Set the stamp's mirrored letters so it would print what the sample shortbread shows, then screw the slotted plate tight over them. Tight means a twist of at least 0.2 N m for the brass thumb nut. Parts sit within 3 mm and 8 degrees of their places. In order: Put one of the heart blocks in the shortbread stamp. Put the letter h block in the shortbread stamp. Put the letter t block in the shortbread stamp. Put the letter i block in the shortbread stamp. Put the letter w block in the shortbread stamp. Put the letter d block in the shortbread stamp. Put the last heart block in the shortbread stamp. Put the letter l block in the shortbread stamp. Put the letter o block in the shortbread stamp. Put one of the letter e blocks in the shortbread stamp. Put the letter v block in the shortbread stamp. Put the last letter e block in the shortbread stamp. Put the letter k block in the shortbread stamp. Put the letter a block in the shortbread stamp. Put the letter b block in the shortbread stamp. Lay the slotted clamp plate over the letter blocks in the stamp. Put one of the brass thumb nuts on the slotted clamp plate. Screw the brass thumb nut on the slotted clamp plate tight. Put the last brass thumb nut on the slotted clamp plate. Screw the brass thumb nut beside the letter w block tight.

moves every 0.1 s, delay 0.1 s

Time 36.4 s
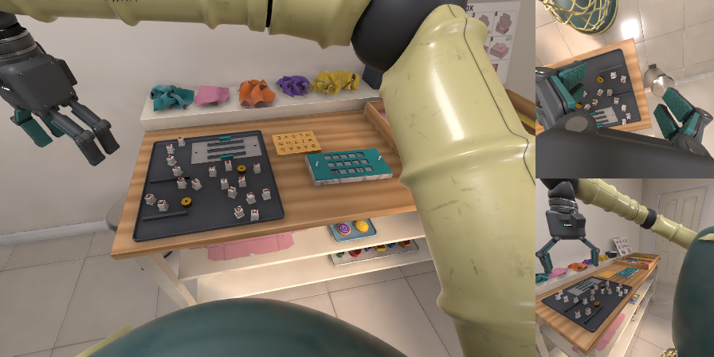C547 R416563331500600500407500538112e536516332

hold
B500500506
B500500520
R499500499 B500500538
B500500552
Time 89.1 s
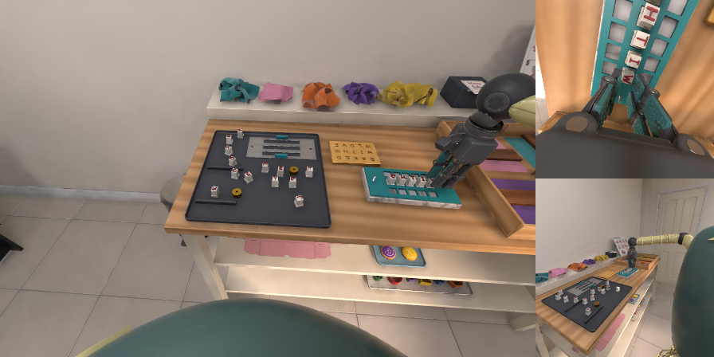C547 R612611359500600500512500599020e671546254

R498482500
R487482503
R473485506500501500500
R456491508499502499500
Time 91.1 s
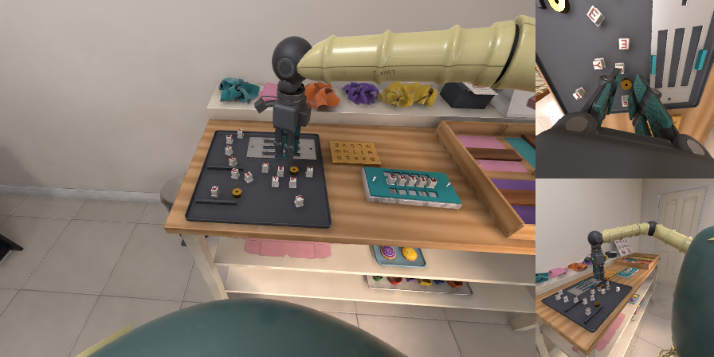C547 R503603379501600499547500588024e607526322

R440501510501505501500e450502524
R443506510501504501500e452506522
R449512510501503501500e455508519
R466517506
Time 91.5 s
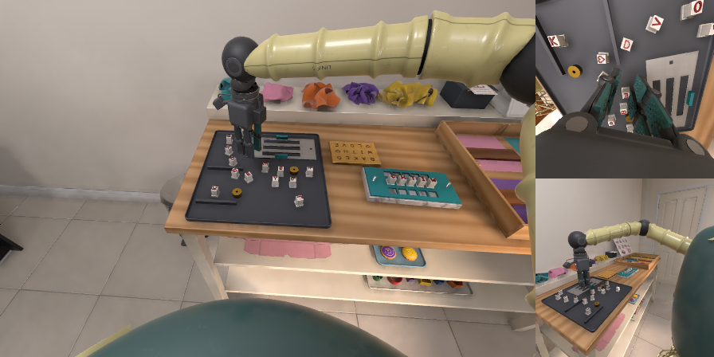C547 R479606383500600499552500585024e586528332

R483518503
R496511501
hold
hold
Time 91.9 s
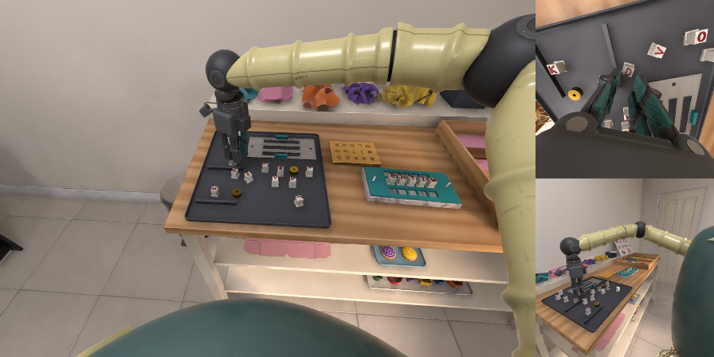C547 R474611384500600500553500585024e582530334

hold
hold
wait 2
R501500500
hold
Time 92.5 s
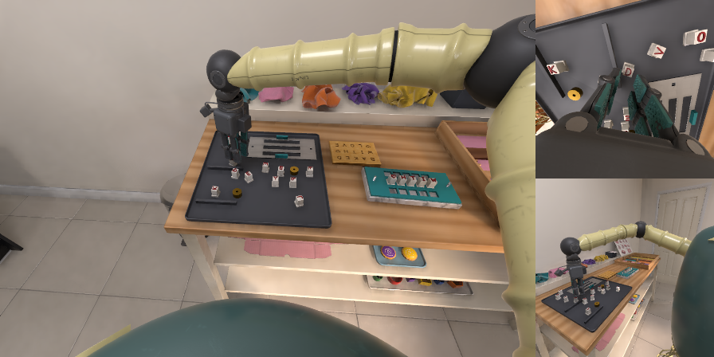C547 R474610384500600500552500585024e582530334

hold
hold
R497507501
R495514503500499500500
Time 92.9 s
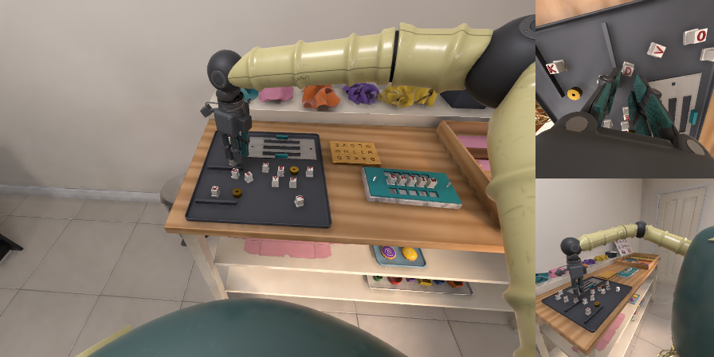C547 R474613384500600500552500585024e582531335

R496516502
R498513500
R500507499
R500502500500500500486
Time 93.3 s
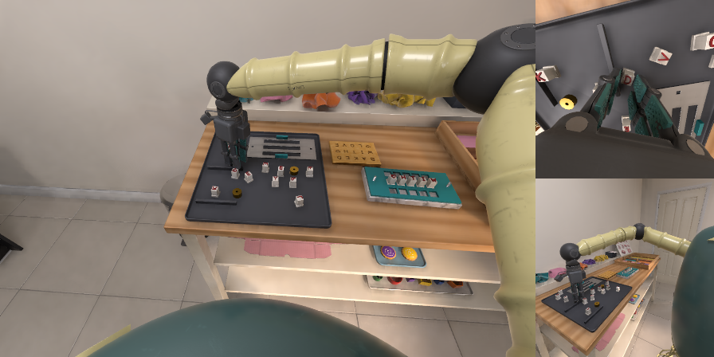C547 R473617384500600500552500586024e580534336

hold
hold
R500499500
R500498500
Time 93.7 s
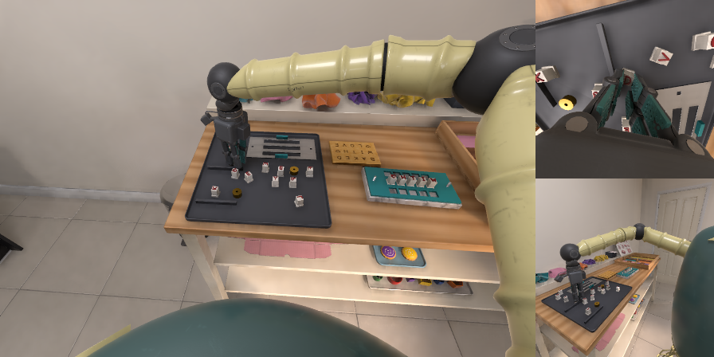C547 R473617384500600500552500586015e580534336

R500490500500500500494
R501480500
R508465500500498500500
R519458499500495500500
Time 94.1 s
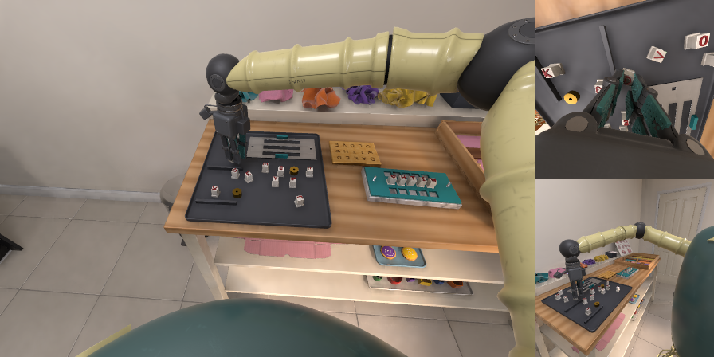C547 R475608384500600500551500586015e582529334

R537468497500488500500
R551483495500480500500
R559495495499472500500
R559500495499466499500
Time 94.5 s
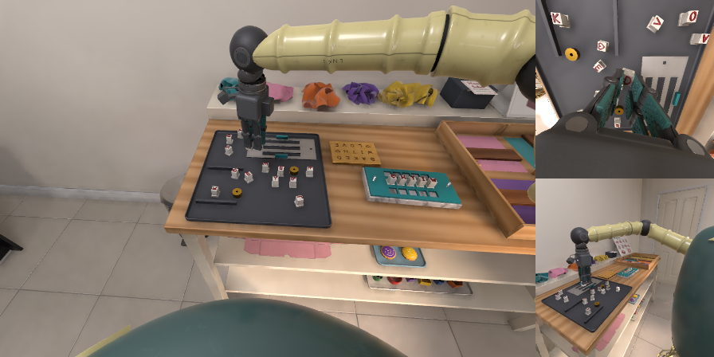C547 R494599383499600501524500597015e600528327

R560502495499463499500
R560501494500463499500
R561501494500463499500e549518475
R561501494499462499500e547519473
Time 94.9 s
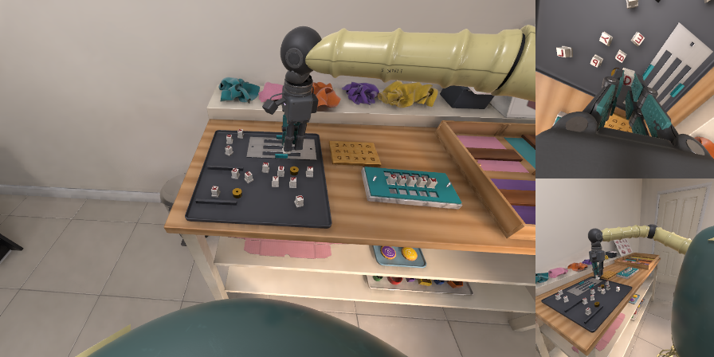C547 R520599380499600501470499595015e623534316

R561501495499462499500e544519472
R560502494499463499500e541516470
R560501494500463499500e539515468
R560501495500463500500
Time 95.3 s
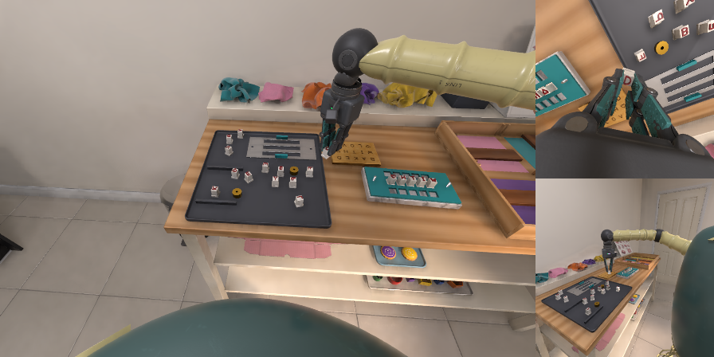C547 R547599378500600501423499564015e641542303

R560501496499464500500
R559502495499467499500
R558505494500474499500
R555509494500481499500
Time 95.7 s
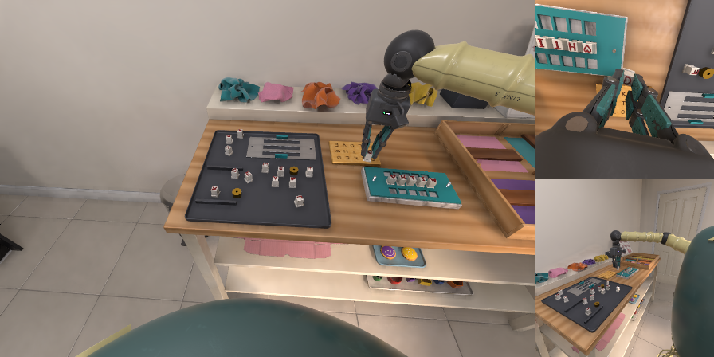C547 R576601375499600500402499518015e655547288

R539517495500490499500e518516478
R521523498
R507521500500499499500
R501514500
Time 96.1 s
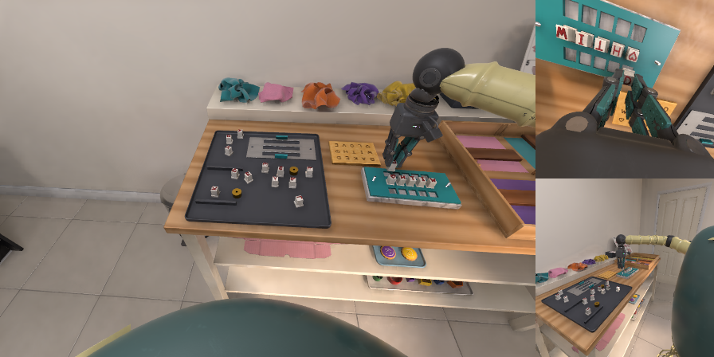C547 R585609374500600500401500512015e660553281

R499507499
hold
R499500500
hold
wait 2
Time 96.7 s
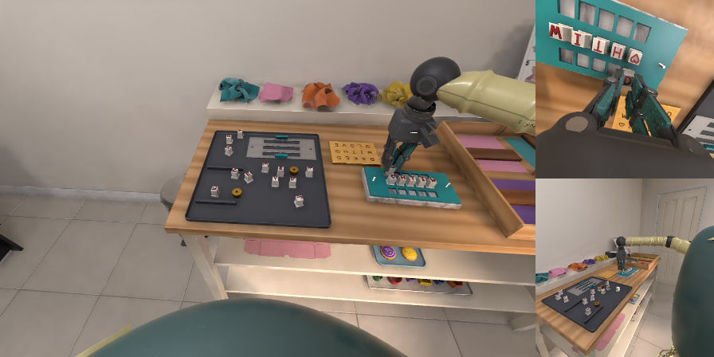C547 R584611374500600500401500512015e661554281

hold
R499500501
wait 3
R499500499
hold
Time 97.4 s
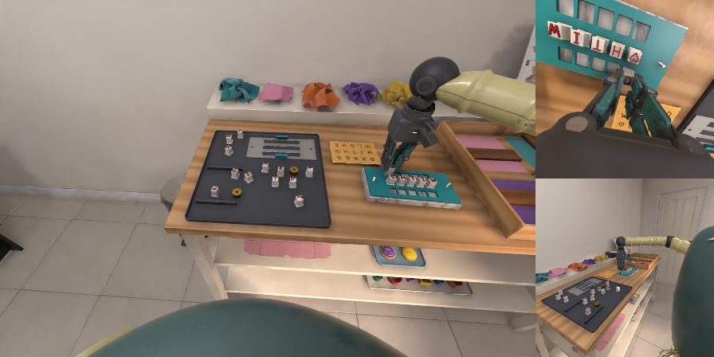C547 R584611374500600500401500512015e660554281

R499502499
R499503499
R500504500
R500504500
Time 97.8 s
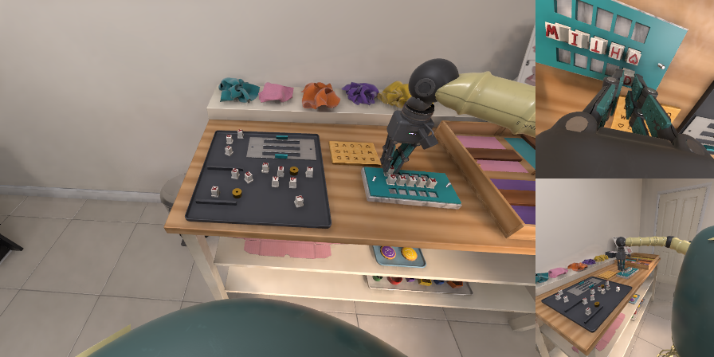C547 R584612374500600500401500512015e660555281

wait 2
R499501500
R499499500
R500498499502500500500
R501499499504500500500
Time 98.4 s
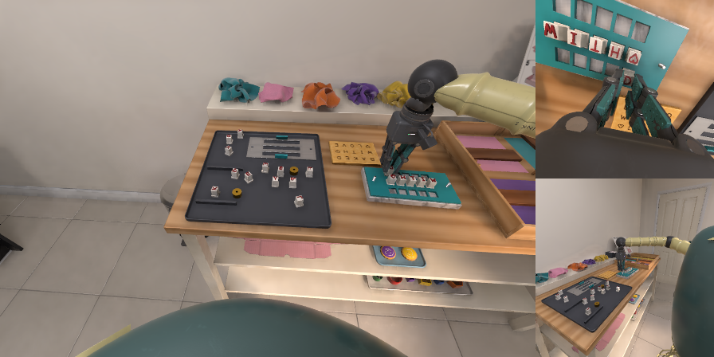C547 R584612374500600500401500512015e661554281

R500501500
R499503500
R499504500
R500503499
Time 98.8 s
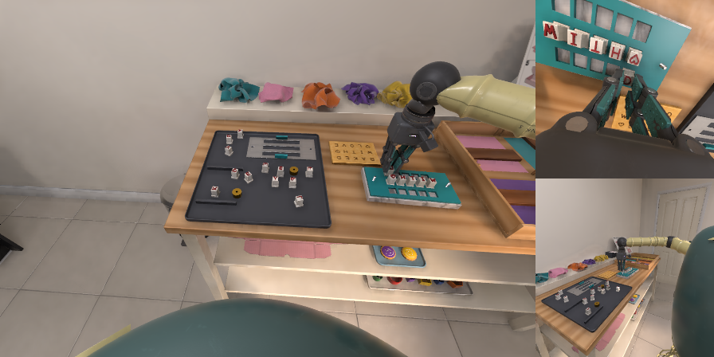C547 R584613374500600503401500512015e661555280

hold
R500501500
hold
hold
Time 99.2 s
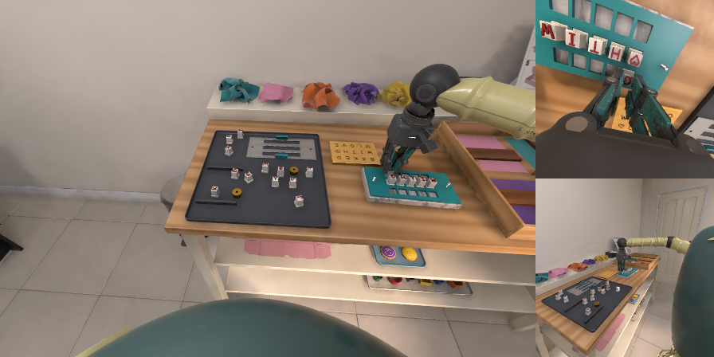C547 R584613374500600503401500512015e661555280

R499501500500500500515
R499501500500500500505
hold
R500499500
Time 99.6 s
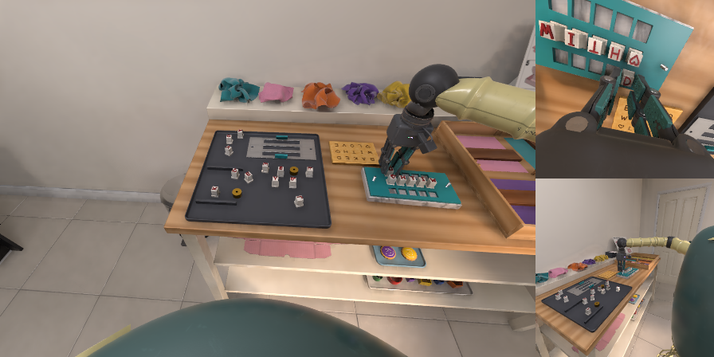C547 R584614374500600503401500512020e661555280

R500495500
R500489500
R500484500
R499480500
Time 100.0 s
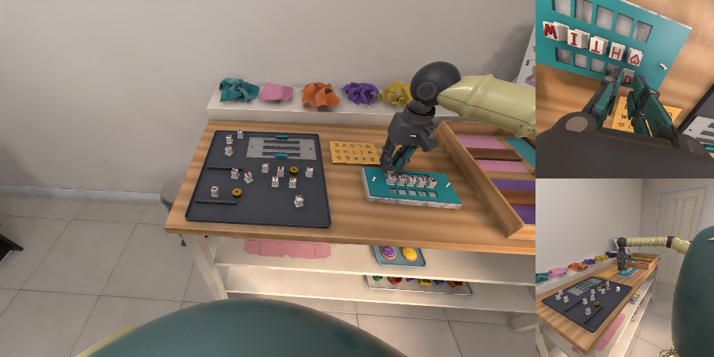C547 R584611374500600503401500512020e661553280

R489480500
R472484501e489493516
R455491502500501500504e481494527
R442497503499502500500e475491534
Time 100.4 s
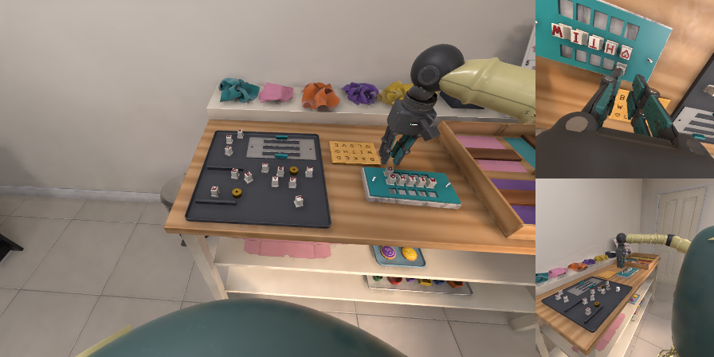C547 R576603374500600504401500512020e657550286

R436498502499502500500e469491539
R435498502500503500500e466493540
R435499502500503500500e464493539
R435499503499503500500e461494539
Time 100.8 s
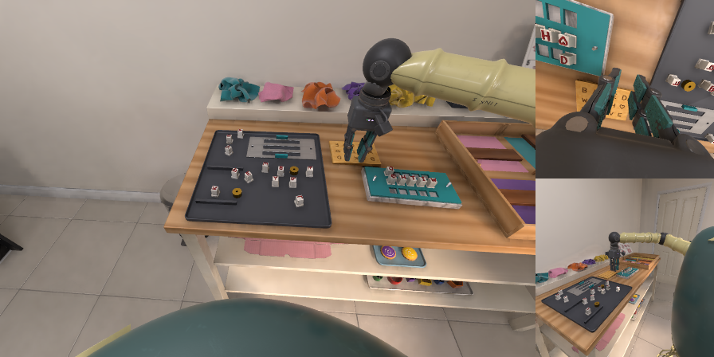C547 R546602375501600503401500516024e642546303

R434499503499503501500
R435500503500503501500
R436499503500503501500
R435500502499503501500
